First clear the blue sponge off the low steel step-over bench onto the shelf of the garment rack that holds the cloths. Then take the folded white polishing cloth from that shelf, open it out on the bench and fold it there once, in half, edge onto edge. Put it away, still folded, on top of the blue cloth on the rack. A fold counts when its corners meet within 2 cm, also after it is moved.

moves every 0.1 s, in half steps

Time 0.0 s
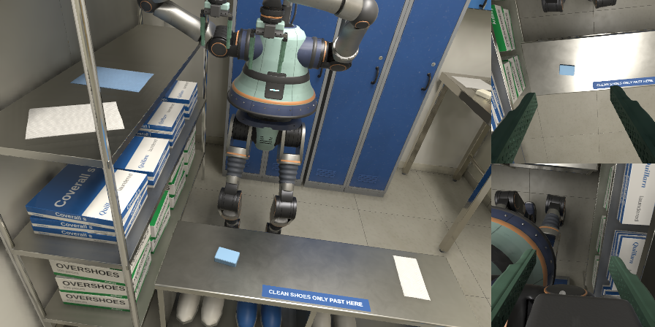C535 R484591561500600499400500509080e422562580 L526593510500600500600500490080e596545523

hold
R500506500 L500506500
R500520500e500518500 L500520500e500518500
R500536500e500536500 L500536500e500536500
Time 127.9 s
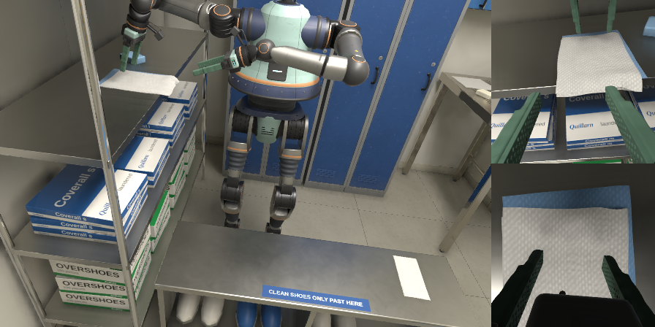C535 R406613544470595508524500597065e418564610 L471602526408537508509500600070e596584504

R427512505500484500500e508494520
R412518507500480500500e508496520
R421532506500482500500e506496515
R439542505500486500500
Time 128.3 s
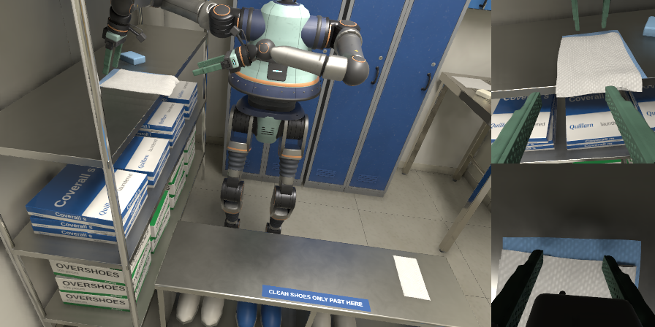C535 R389618546470595504511499599065e420563614 L471602526408537508509501600070e596584504

R468540502
R492532501
R500518500
R503508501
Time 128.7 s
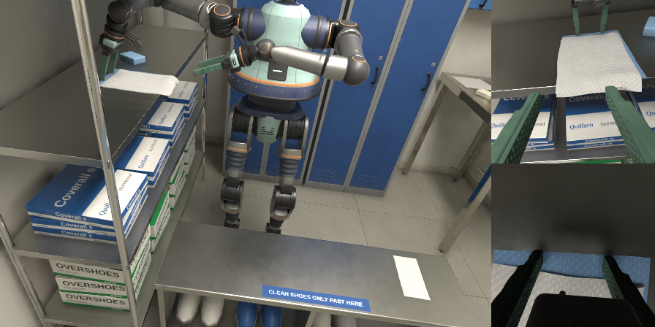C535 R386623546469595503509500600065e420563614 L471602526408537508509501600070e596584504

R503508501500500500497
hold
hold
hold
R481506501
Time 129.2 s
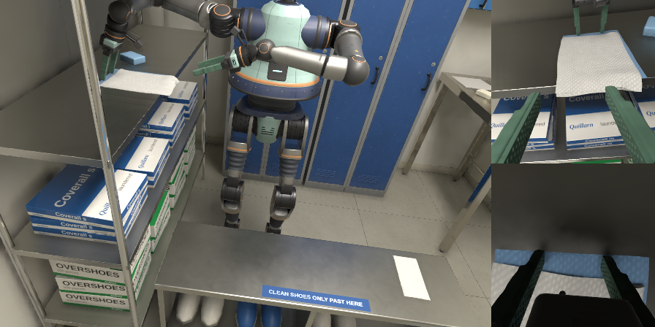C535 R386623546468595503509500600062e420563614 L471602526408537508509501600070e596584504

R462506502
R449506503502500499503
R448504504
R445504502500500500500
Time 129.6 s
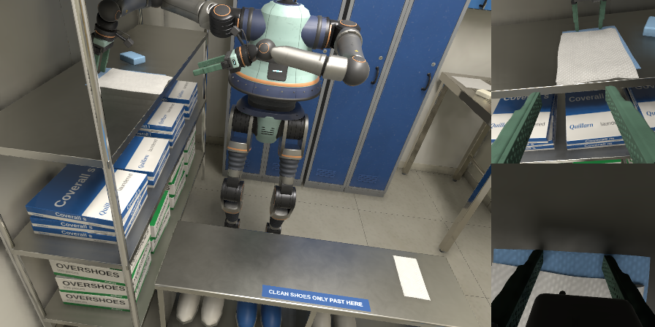C535 R377623547469595503509500600065e419563612 L471602526408537508509501600070e596584504

R443504503500500500497
R448502504
R458498502
R475480501
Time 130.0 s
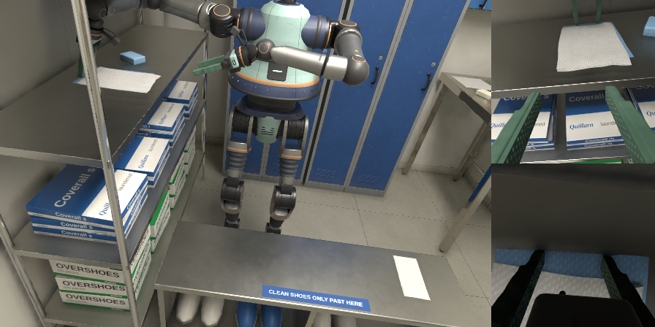C535 R366623547469595503509500600062e418565609 L471602526408537508509501600070e596584504

R501458497500500500508e500504500
R542454486e501502504
R574462475501500502512e501500502
R590472471e499500498
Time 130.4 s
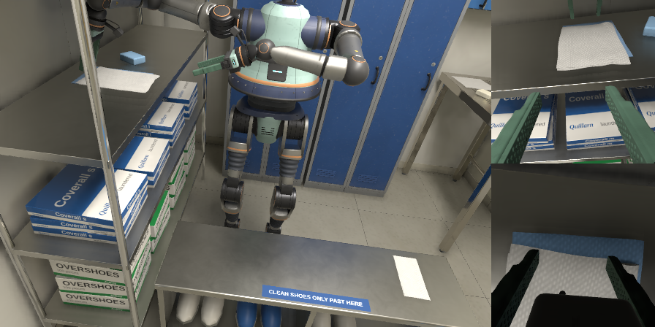C535 R374614545469595503509500600077e418565609 L471602526408537508509501600070e596584504

R593480470500500500503e497502493
R580486475e496506489
R557490482
R530496490
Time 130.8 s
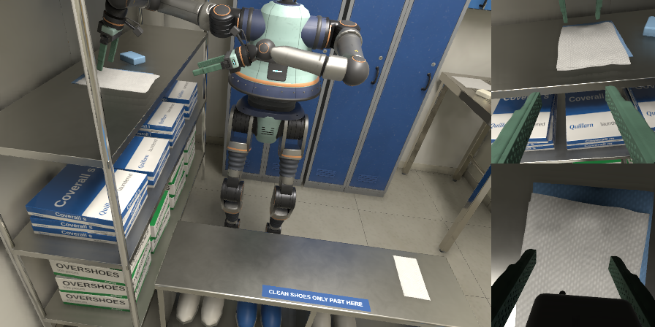C535 R390611539468595503509500600080e417566608 L471602526408537508509501600070e596584504

hold
hold
hold
hold
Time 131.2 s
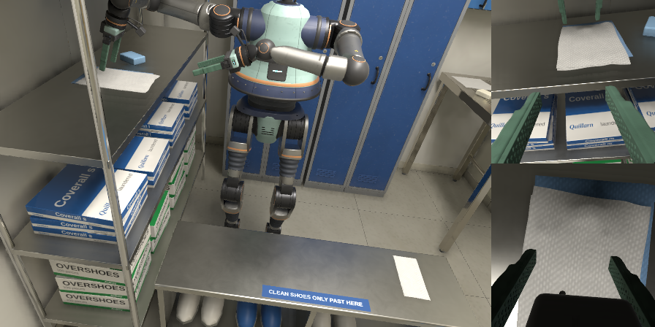C535 R392611539469595503509500600080e417566607 L471602526408537508509501600070e596584504

R516500487499502496500 L512500493
R535500473498506494500 L526500483502500499503
R555500459499508492500 L536500477
R570502449498510490500 L542500475499500498500
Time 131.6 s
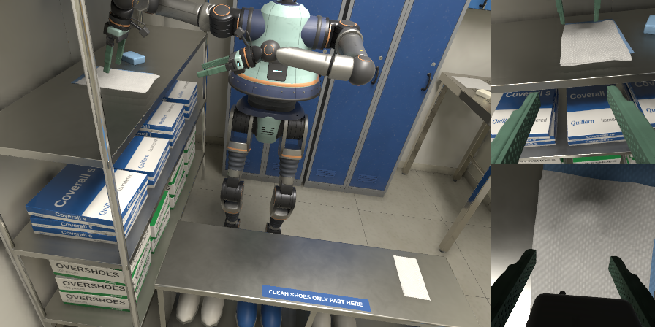C535 R399611533473596503512500599080e416568601 L476602523408538508509500600073e601583504

R577502446497510488500 L547500471
R579502445499510487500 L552500469e556474501
R580500442497508488500 L556500467499500498500
R579500445497508488500e501524426 L558500466499500498504
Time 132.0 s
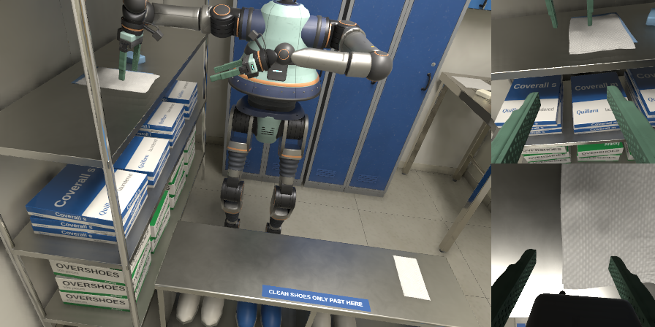C535 R417611521482598504520500598080e414576585 L487602516408539508508500600073e614578504

R578502448497506488500e505512431 L556502467e532486505
R581502444497504488500e510504432 L555502465501500497500e554504511
R581500444497504488500e512504433 L557502465e553518515
R582502446497504488500e515498436 L556500467e550520517
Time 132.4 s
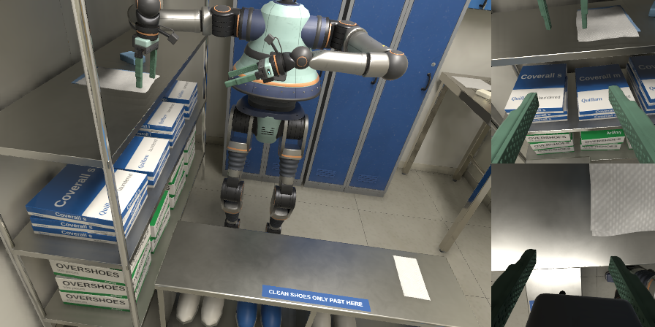C535 R434611509490599503523500597080e416578570 L499602508409540507508500600077e626578507

R582502446497504488500e518490441 L549500472499502498500e545520517
R579500449496504489500e519486445 L544500474499502498503e536518516
R562500460496502491500e515492457 L536502477
R542502470497500493500e512492471 L529502482e514508509
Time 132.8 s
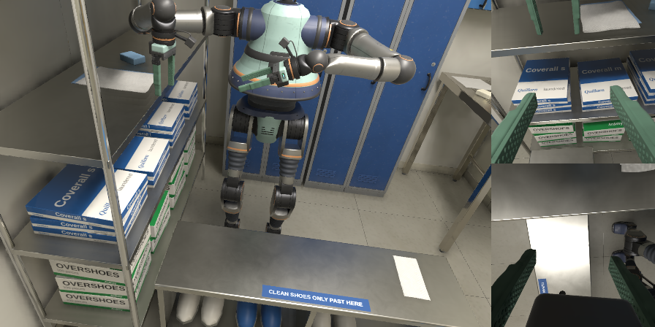C535 R451611498498600501526500597080e420575557 L509602503409540508509500600080e634582510

R522502485e506492487 L515500490e509504505
Le505502502
R500500500
hold
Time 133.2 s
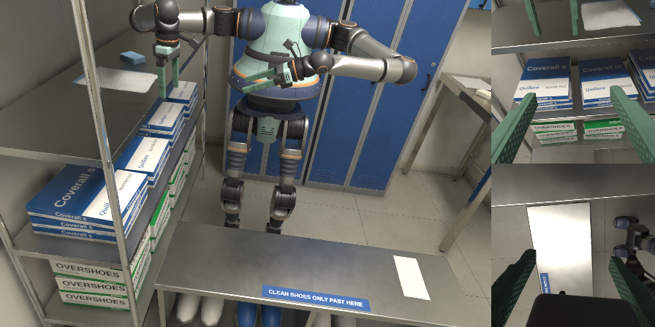C535 R454611496499600500526500597080e421574556 L511602501409540508509500600080e636582511

hold
hold
hold
hold
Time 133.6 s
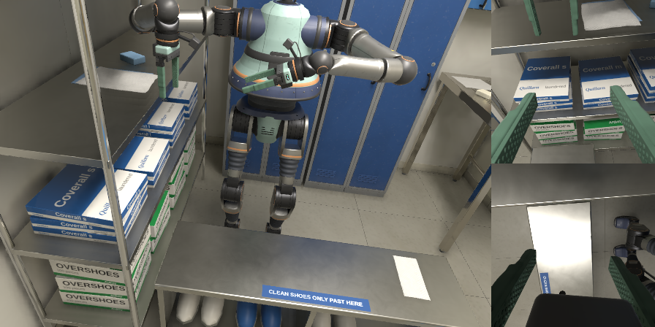C535 R454611496500600500526500597080e421574556 L511602501409541508509500600080e636582511

hold
hold
hold
hold
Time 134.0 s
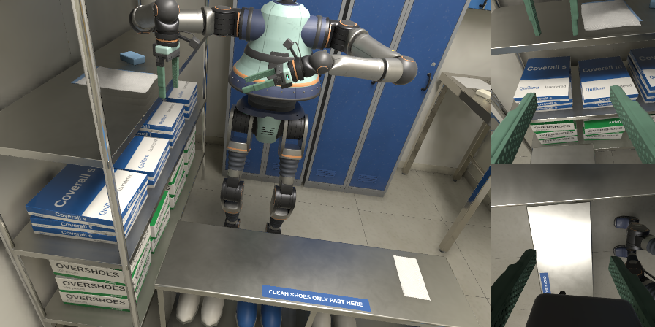C535 R454611496500600500526500597080e421574556 L511602501409541508509500600080e636582511

done
